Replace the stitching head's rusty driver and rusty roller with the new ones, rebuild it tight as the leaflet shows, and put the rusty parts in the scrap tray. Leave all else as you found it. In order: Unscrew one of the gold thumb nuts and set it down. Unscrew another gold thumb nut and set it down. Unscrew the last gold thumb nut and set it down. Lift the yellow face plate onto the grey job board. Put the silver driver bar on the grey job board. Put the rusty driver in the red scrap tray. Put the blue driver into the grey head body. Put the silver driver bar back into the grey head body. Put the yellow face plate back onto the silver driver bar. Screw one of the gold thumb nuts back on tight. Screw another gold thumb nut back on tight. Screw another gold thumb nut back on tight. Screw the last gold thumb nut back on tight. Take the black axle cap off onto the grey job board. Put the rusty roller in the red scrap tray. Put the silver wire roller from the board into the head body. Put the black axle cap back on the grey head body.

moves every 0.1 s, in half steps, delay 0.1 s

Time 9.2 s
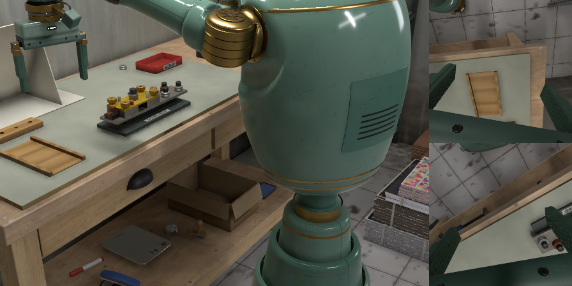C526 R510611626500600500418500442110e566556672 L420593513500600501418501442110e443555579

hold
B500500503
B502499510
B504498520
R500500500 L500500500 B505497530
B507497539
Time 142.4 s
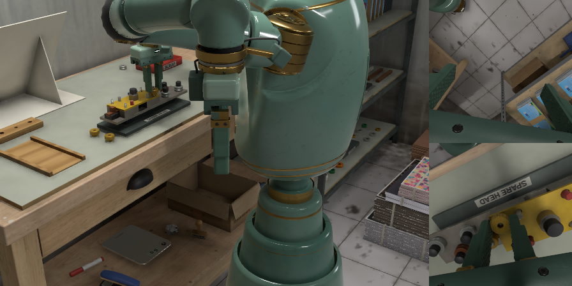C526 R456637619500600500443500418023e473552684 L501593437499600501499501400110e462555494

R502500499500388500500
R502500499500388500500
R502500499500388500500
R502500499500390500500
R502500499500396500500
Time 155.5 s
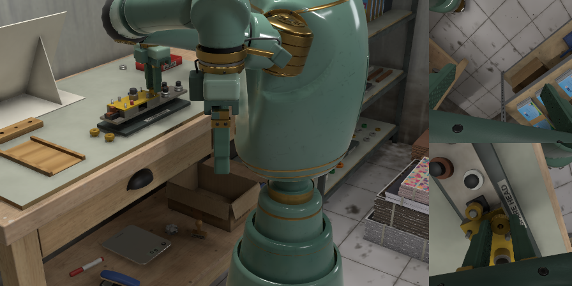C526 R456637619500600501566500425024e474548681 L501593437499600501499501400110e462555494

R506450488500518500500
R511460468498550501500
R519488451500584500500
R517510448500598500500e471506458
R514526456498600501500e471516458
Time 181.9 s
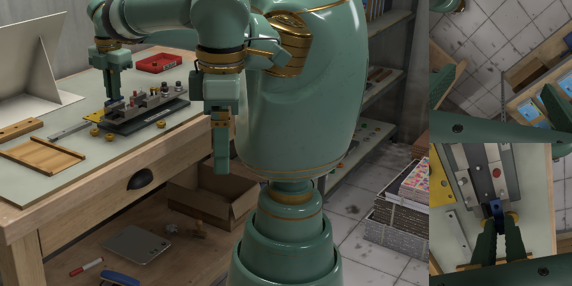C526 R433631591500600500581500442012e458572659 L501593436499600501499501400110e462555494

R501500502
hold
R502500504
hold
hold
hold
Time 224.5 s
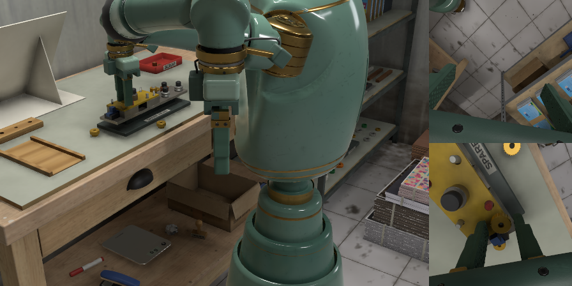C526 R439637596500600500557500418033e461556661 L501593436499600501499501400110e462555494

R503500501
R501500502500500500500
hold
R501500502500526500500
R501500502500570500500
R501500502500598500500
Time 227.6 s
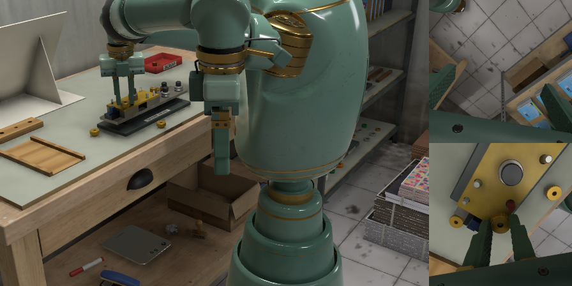C526 R439637596500600500600500499023e460580666 L501593436499600501499501400110e462555494

R500500504500588500500
R500500504500544500500
hold
hold
R499500503502498499515
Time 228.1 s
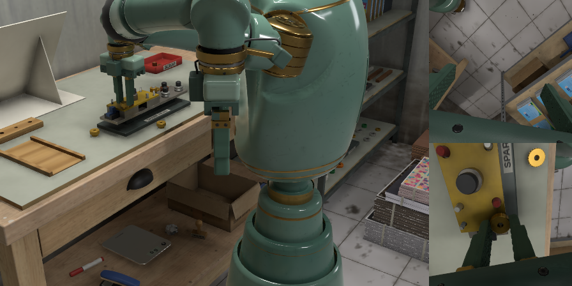C526 R439637596500600499587500451023e460582666 L501593436499600501499501400110e462555494

R499500503502498499510
hold
R503498501
R504498500500492500500
R502498499500454500500
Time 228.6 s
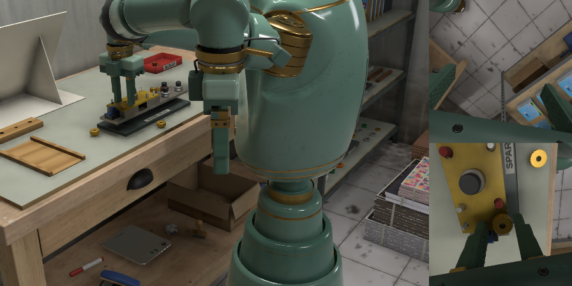C526 R439637596500600500587500452033e460582666 L501593437499600501499501400110e462555494

R500498500500412500500
R500498500500394500500
R502498499500392500500
R502498499500390500500
R500498500498388501500
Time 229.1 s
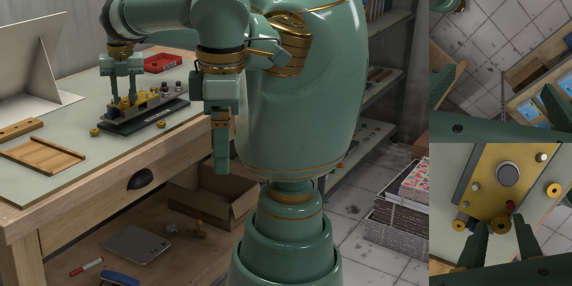C526 R439637596500600500594500533033e460575665 L501593436499600501499501400110e462555494

R500498500498390501500
R503500501500390500500
R502498499501390502500
R500498500501388502500
R501500502500390500500
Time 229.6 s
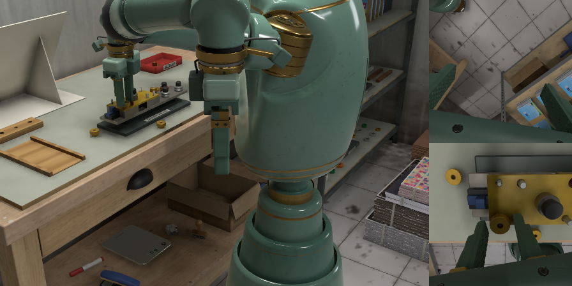C526 R439637596500600500520500598033e460569665 L501593436499600501499501400110e462555494

R501500502500390500500
R500500500500390500500
R500500500500398500500
R502500499500436500500
hold
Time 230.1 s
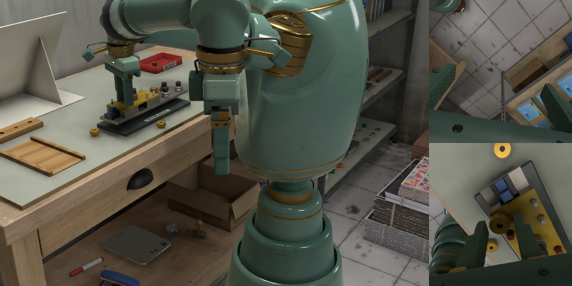C526 R439638596500600500430500571033e460565664 L501593436499600501499501400110e462555494

hold
R500498500500500500480
hold
hold
hold
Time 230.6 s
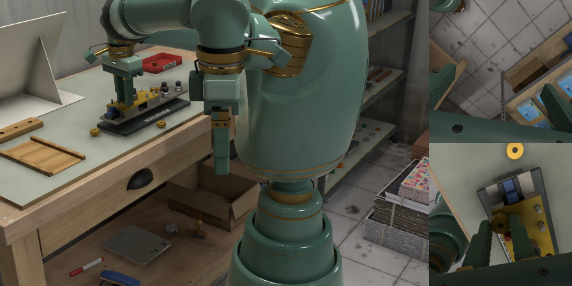C526 R439638596500600500427500568024e460565664 L501593436499600501499501400110e462555494

R500498500500508500500
R501498502500548500500
R501498502500588500500
R501498502500606500500
R499498503500610500500
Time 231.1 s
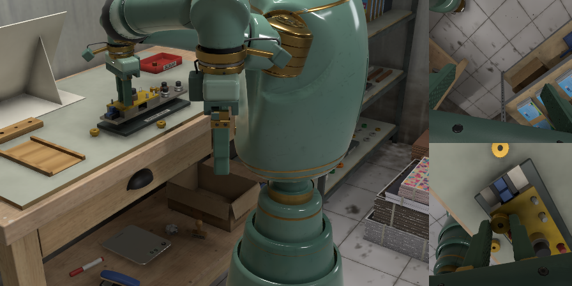C526 R439638596500600500463500593024e460568664 L501593436499600501499501400110e462555494

R499498503500610500500
R499498503500610500500
R499498503500612500500
R499498503500612500500
R499498503500610500500
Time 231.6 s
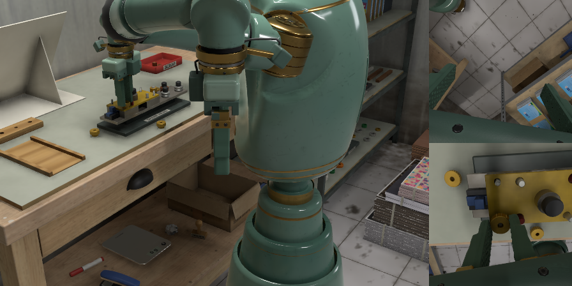C526 R439638596500600500561500579024e460574665 L501593436499600501499501400110e462555494

R499498503500610500500
R499498503500610500500
R499498503500612500500
R499498503500612500500
R501498502500604500500
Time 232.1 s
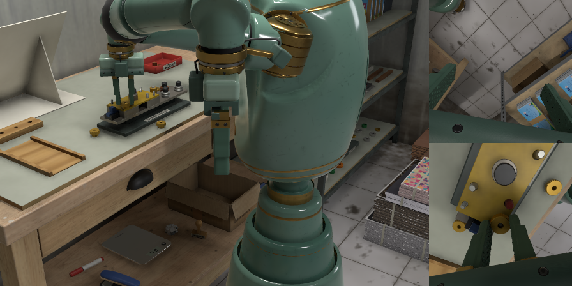C526 R439638596500600500599500489024e460580666 L501593437499600501499501400110e462555494

R500498500500566500500
R498498501500526500500
R498500501
hold
R498500501500502500514
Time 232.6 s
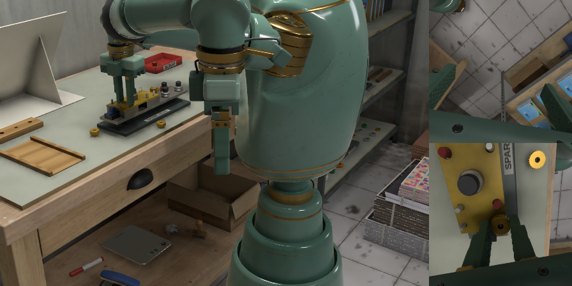C526 R439638596500600500588500452023e460582666 L502593436499600501499501400110e462555494

R498500501500502500512
hold
R502498499
R502494504500496500500
R500470522500476500500
